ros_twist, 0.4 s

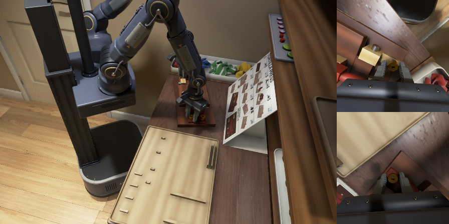R 343 -407 815, 0 0 -100, -38 92 0, 32. L 441 -107 814, 1 0 -100, -7 100 0, 32. Base. Camera -89 -1067 1601, 31 65 -70, 92 -40 3

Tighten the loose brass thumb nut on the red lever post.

right_twist: {linear: {x: 0.001, y: -0.001, z: 0.000}, angular: {x: 0.01, y: -0.02, z: 2.23}}
right_gripper: {position: 0.032}
left_twist: {linear: {x: 0.000, y: 0.002, z: 0.001}, angular: {x: -0.02, y: -0.01, z: 2.17}}
left_gripper: {position: 0.032}
cmd_vel: {linear: {x: 0.000, y: 0.000}, angular: {z: 0.000}}
